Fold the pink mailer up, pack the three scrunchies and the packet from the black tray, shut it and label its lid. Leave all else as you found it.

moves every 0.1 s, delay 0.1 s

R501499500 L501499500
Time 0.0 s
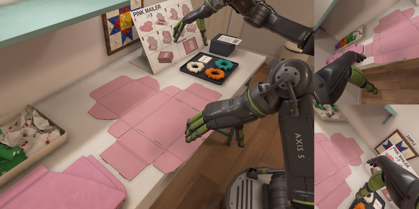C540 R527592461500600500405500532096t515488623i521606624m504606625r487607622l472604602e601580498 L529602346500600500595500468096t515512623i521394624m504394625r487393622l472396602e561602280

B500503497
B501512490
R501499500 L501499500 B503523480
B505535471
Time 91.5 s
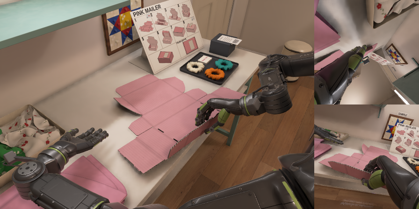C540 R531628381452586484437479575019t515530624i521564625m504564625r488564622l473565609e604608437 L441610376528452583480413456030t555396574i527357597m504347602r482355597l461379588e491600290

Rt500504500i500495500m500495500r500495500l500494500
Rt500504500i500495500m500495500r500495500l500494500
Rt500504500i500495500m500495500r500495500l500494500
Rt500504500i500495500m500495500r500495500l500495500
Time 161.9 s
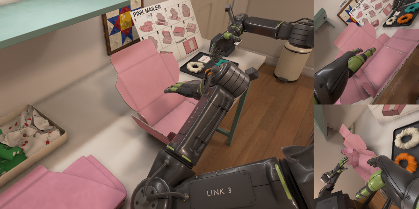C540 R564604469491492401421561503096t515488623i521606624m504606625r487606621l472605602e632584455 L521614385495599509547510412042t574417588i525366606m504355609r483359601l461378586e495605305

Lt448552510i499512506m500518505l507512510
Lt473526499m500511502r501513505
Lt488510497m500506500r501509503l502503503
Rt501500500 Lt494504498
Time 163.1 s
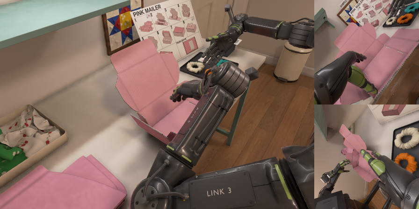C540 R564604469491492401421561503034t567597577i527642599m504650606r483641602l463617592e632584455 L521614385495599509547510412096t515512623i521396625m504394625r487393622l472397603e495605305

L501501499500499500500
Rr500501499l499503496 L506509500499497500500
R499500498 L512519502499495499500
R492504498498501498500 L515528504498493499500
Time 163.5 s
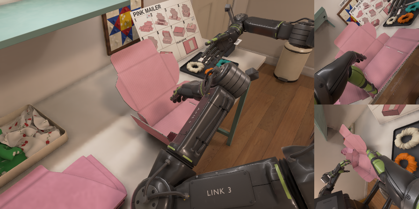C540 R564604469491492401421561503030t556604575i527643597m504653602r482645597l461620589e632584455 L522614385495599509548510413096t515512623i521396625m504394625r487393622l472397603e496606306

R483509497496502496500 L516534505498493499500
R475514495494503493500 L514538506499494499500
R471516492493503491500 L511539506
R472516490493503491500 L507535505500498500500e509513495
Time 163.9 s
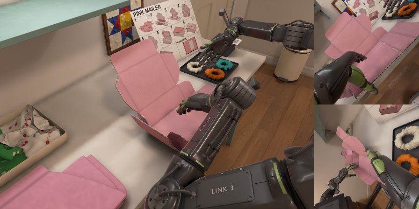C540 R559607469488489401424564502030t556604575i527643597m504653602r482645597l461620589e624585454 L528628387496600505556507418096t515512623i521396625m504394625r487393622l472397603e502614308

R476515488493504492500 L504530502501498500500
R480514486494503493500 L502523500
R483512485496501496500 L502517499
R484511485497501497500 L501511499
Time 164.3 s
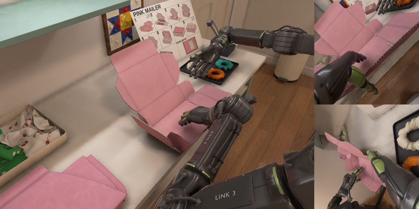C540 R546615465481479404433574497030t556604575i527643597m504653602r482645597l461620589e616589451 L531643389496600505559507420096t515512623i521396625m504394625r487393622l472397603e506619305

R487510484497501497500 L500506499
R490507485 L500505499499500500500
R493505487
R497501493500500500500 Lm501501501
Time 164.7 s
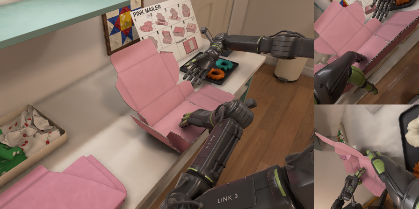C540 R541619458479476405436577494030t556604575i527643597m504653602r482645597l461620589e615593450 L531645389495600507559509420096t515512623i521396625m503393624r487393622l472397603e507620304

hold
R500499499 Lm501500502
hold
hold
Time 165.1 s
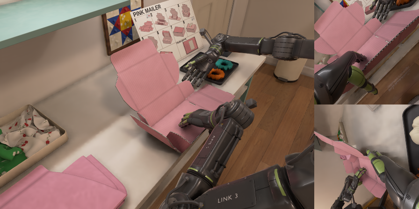C540 R540619456479476405436577494030t556604575i527643597m504653602r482645597l461620589e616594450 L531645389494600507559509420096t515513623i521396625m504394625r487393622l472397603e507620304

Lm501500501
hold
R499499500
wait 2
R500500499
R499500497 Lt499499500
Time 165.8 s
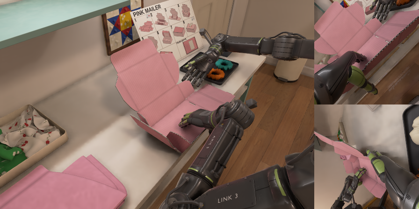C540 R540619456479476405436577494030t556604575i527643597m504653602r482645597l461620589e616594449 L531645389494600508559510420096t515513623i521396625m504394625r487393622l472397603e507620304

R498500495
R501498494501499501500 Lm502499500
R505496493502498502500
R507494491504497503500
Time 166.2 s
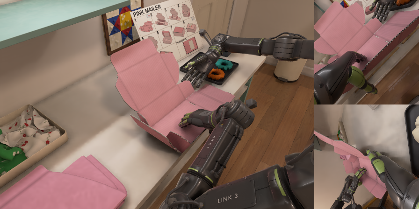C540 R540620455480476405436576494030t556604575i527643597m504653602r482645597l461620589e617594450 L531645389494600508559510420096t515511623i521396625m504394625r487393622l472397603e507620304

R508493489505496503500
R509492488505495504500 Lt501501500m501499501
R508492488506496504500
R508493487506496505500
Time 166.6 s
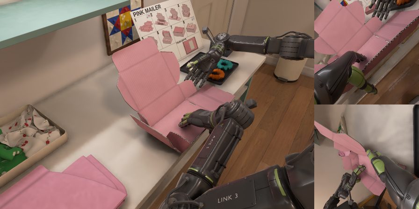C540 R543618451485481403433574495030t556604575i527643597m504653602r482645597l461620589e624594451 L531646389494600507559510420096t514512623i521396625m504394625r487393622l472396603e507620304

R508494486506497505500
R507496486507498505500e520495503
R507496486507499505500i500500501r501498502 Lt500499500
R506497485506500504500
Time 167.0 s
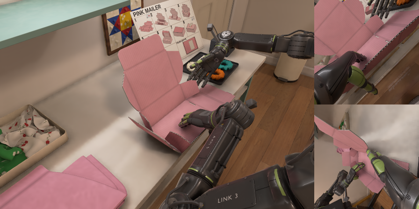C540 R547616445491491401427569500030t556604575i526644596m504654602r482646596l461620589e632593452 L531645389494600508559510420096t515513623i521396625m504394625r487393622l472396603e507620304

R504498484506500504500 Lm501499501
R501498483506500504500i500497503m501499501
R500498482505501503500i500496504r500501499
R499498483504502503500i501498502
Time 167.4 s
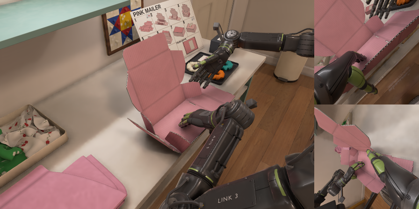C540 R549615439492500400423564506030t556604575i526644597m504654602r483644598l461620589e640592452 L531645389494600508559510420096t515512623i521396625m504394625r487393622l472396603e507620304

R498499483504502503500i501500499
R496500483505502502500i501501498
R495501484505502502500i500501498
R493502485505503502500i500501499
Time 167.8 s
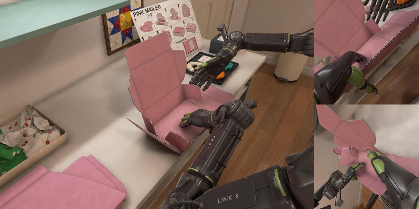C540 R548615432488507401421560514029t556604575i527642597m504654602r483645597l461620589e645591452 L531645389494600508559510420096t515512623i521396625m504394625r487393622l472396603e507620304

R492503485504503501500 Lm501499501
R493502488504503501500
R495502492
R500499501499499500500
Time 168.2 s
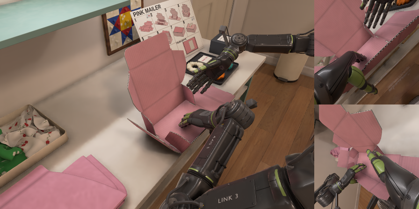C540 R545617426483513402421557522030t556604575i527643596m504654601r483645597l461620588e647591452 L531645389494600508559510420096t515512623i521396625m504394625r487393622l472396603e507620304

R505497509496497499500
R507496518493495498500
R509497524492494497500m501499501
R513498526497494500500
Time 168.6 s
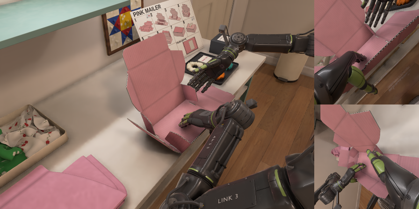C540 R547616430486509401421559516030t556604575i527643596m504653602r483645597l461620588e646592452 L531645389494600508559510420096t515512623i521396625m504393626r487393622l472396603e507620304

R519499524504493504500e500494502
R529503517509492507500m499501499
R537507507510492508500
R541509496510495508500
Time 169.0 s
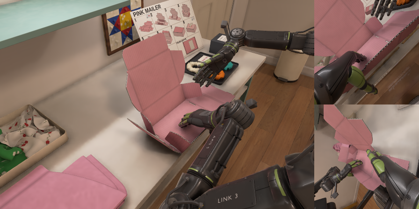C540 R554616439495510401418557510029t556604575i527643596m505653602r483645597l461620588e646590452 L531645389494600508559510420096t515512623i521396625m504394626r487393622l472396603e507620304

R542509488508497506500
R542508483508498505500 Lm502498500
R541509481507498505500
R540510479506498505500
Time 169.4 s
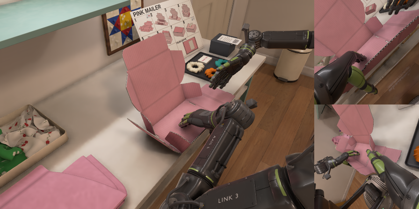C540 R574621436500525403412545512030t556604575i527643596m504654601r483645597l461620588e663585449 L531645389494600508559510420096t515512623i521396625m504394625r487393622l472396603e507620304

R539510476505499504500
R535509474505499502500
R530508473504499501500
R521508473503500501500 Lm501500500
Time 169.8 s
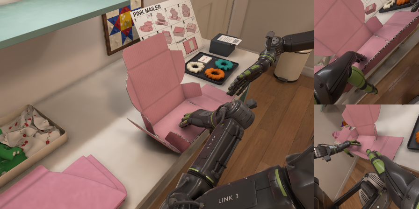C540 R589625427500532405409539514030t556604575i527643596m504654601r483645597l461620588e678573443 L531645389494600507559510420096t515512623i521396625m504393625r487393622l472396603e507620304

R512509474502500501500
R503508475 Lm501500501
R496507476
R490504483
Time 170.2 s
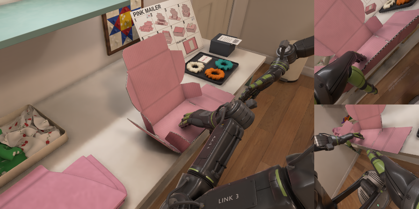C540 R598630414500536407408537515030t556604575i527643596m504654601r483645597l461620588e683566441 L531646389494600507559509420096t515512623i521396625m504393625r487393622l472396603e507620304

R488502491 Lm501501501
R489500499501500500500
R490499503
R489496507500499499500
